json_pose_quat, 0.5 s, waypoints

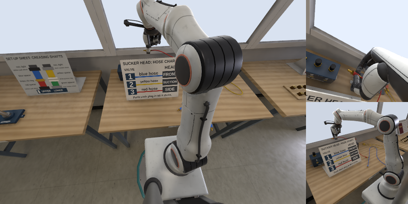R 718 108 1115, -1 0 -100, 98 -22 -1, 0, tips 26 52 154, 26 79 156, 9 64 89, -15 61 79, -32 60 72. Base. Camera 13 150 1518, 56 -5 -83, -10 -100 0
{"arm": {"position": [0.718, 0.108, 1.115], "rotation": [0.005, -0.781, -0.624, 0.004], "gripper": 0.000, "thumb": [0.026, 0.052, 0.154], "index": [0.026, 0.079, 0.156], "middle": [0.009, 0.064, 0.089], "ring": [-0.015, 0.061, 0.079], "little": [-0.032, 0.060, 0.072]}, "base": [0.000, 0.000, 0.000]}

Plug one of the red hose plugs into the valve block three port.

{"arm": {"position": [0.718, 0.121, 1.114], "rotation": [0.002, -0.785, -0.620, 0.001], "thumb": [0.027, 0.061, 0.151], "index": [0.028, 0.070, 0.152], "middle": [0.009, 0.064, 0.088], "ring": [-0.015, 0.061, 0.078], "little": [-0.031, 0.060, 0.072]}}
